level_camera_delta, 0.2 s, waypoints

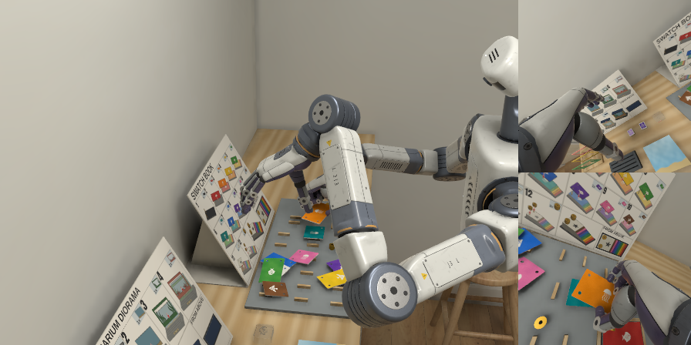R 157 945 1722, 2 99 -10, -87 7 50, 33, tips 15 13 111, 16 78 110, 7 45 62, -10 42 56, -22 42 51. L 26 602 1133, 0 100 0, 98 0 -19, 96, tips 15 12 123, 21 -106 124, 4 -106 125, -13 -107 122, -28 -104 102. Base. Camera 1015, -1 42 91, 100 2 0

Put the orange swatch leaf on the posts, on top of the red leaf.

R589508569498466490485t501508498i501494499m500500500r500500500l500500500 L500500500500500500500 B500500500
